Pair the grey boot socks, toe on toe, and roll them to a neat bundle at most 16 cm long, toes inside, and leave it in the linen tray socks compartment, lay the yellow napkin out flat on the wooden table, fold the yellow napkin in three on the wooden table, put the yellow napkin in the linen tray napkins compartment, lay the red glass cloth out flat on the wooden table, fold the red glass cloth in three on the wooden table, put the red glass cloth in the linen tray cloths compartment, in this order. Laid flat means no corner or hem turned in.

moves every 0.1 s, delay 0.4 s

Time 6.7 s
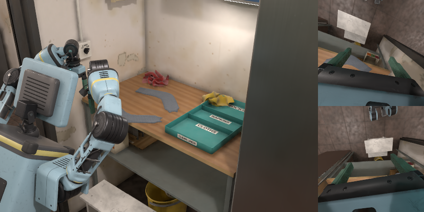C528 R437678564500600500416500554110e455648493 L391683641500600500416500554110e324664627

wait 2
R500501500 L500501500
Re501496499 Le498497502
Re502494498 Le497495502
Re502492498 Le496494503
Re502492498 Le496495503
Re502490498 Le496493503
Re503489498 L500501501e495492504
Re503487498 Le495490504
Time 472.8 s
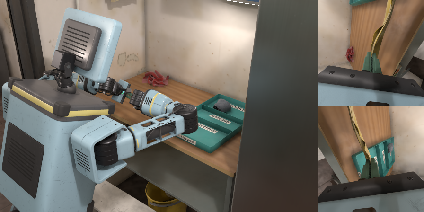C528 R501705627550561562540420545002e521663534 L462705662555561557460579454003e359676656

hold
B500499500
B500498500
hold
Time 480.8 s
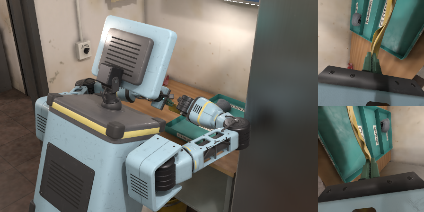C528 R553703609548563561542423548002e566662508 L514703642553564556459577451003e407675623

R527498522499500501500 L527498523499500501500
R528497521 L528497522499500501500
R529498520499500501500 L530498520
R530499517 L532499517499500501500
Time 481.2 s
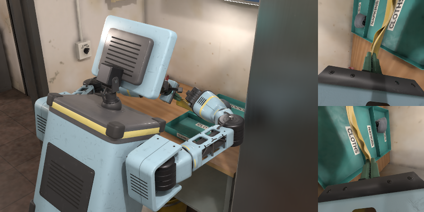C528 R563702620546566559544425550002e561662513 L524702654553566553456575450003e417673622

R530500510 L531500510
R529500503 L529500504
R523500498 L523500500
R516499497 L517499498
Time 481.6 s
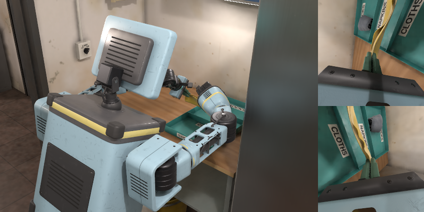C528 R576701629545568558545427551002e556663519 L537701663551568552455573448003e432671617

R508499499
L502500499
hold
hold
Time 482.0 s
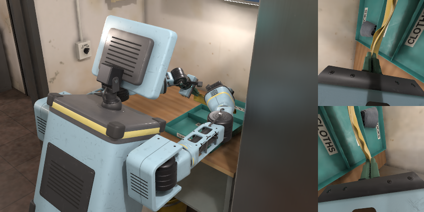C528 R587701630545568558545427551002e553664522 L548701665551569552455573448003e448669609

hold
R501502500 L501502500
R501510500499500501500e502506501 L500510500e500505503
R500521500e507516501 L500521500499500501500e498515508
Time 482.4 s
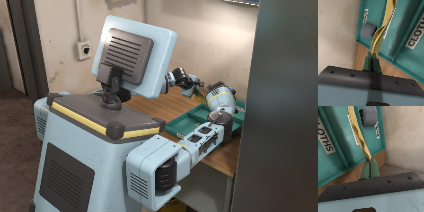C528 R588700630545568558545427551002e553664522 L550701665551568552455573448003e450669608

R500528500e512525500 L500528500e497524512
R501526500e513526499 L500525501e496525512
R500518500e510523499 L500519501e496522511
R500515500e509521499 L499515500e496520509
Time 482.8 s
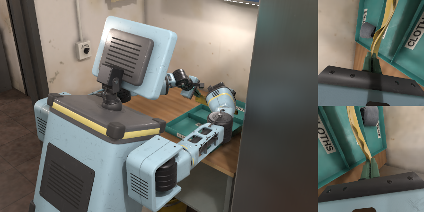C528 R588704630545569557546427551002e553665522 L550704664551569552455572448003e450669608

R500510500e508519499 L499510500501500499500e496518509
R500501500501500499500e506512499 L500501500e497511506
R500496500
L500497500
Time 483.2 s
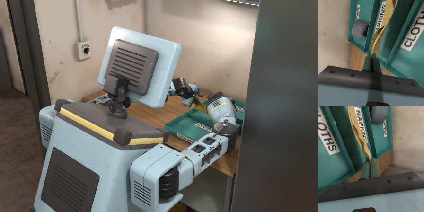C528 R588714630545569557546428552002e558676522 L550714665551569551454572448003e449680612

hold
hold
hold
hold
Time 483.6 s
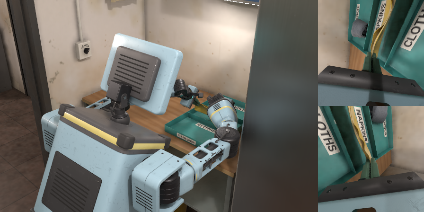C528 R588715630545568558545427551002e560681521 L550716665551568552455573448003e448685615

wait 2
R502501502501500499500 L502501502501500499500
R504501504502500498500 L504501504502500498500
R506501506503500497500 L506501506504500497500
R508501508504500496500 L507501508505500496500
R509502509505500495500 L509502509506500495500
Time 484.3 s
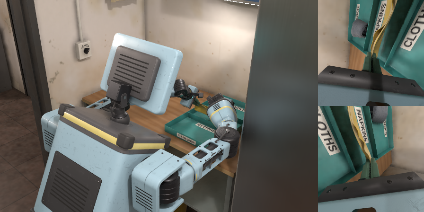C528 R588716630545568558545427551002e560681522 L550716665551569552455573448003e448685615

R510503510506500495500 L510502510507500494500
R510504511506500494500 L510503510506500494500
R509505510506500494500 L509504510506500495500
R508507509505500495500 L508506509505500496500
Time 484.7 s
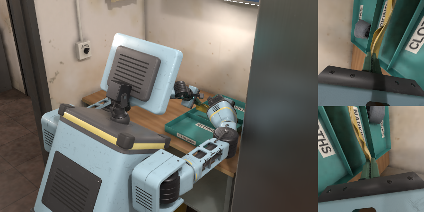C528 R590716632547564560543423548002e559683523 L552716667553564555458576451003e449686614

R507509508504500497500 L507509507504500497500
R504510505 L504511505
R502512501499500501500 L501512502499500500500
R498513497495500504500 L497513497495500504500
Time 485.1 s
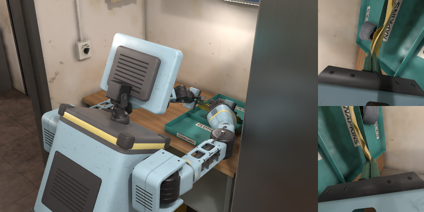C528 R594717637552555565536417542002e557686525 L556717671558555560464584459003e451689612

R494513493492500507500 L493514493492500507500
R492513491490500509500 L492513491490500509500
R492512491490500509500 L491513491490500510500
R492511491491500508500 L492511491491500508500
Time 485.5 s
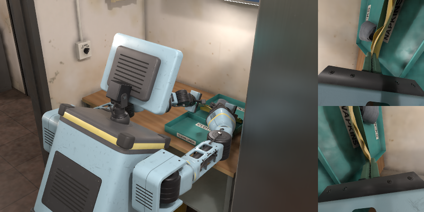C528 R597722640554551567534414539002e554689527 L558722674560551562467586462003e454691610

R492509492493500507500 L493509492492500506500
R493507493494500505500 L494506493494500505500
R495505495496500503500 L496504495496500504500
R498502498498500502500
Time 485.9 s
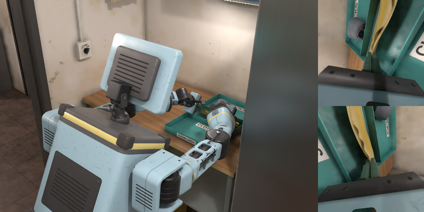C528 R595727637548564560542423548002e552688528 L555727671554564555458577452003e456691609

R500501499 L499501499
hold
hold
hold
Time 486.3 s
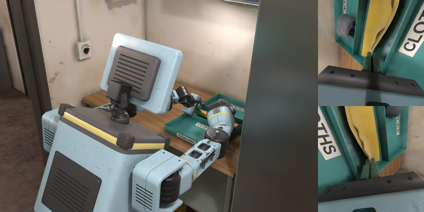C528 R591731633542574553549433556002e552688529 L552731667548574548451567444003e457690608

hold
L500500501
hold
L500500500
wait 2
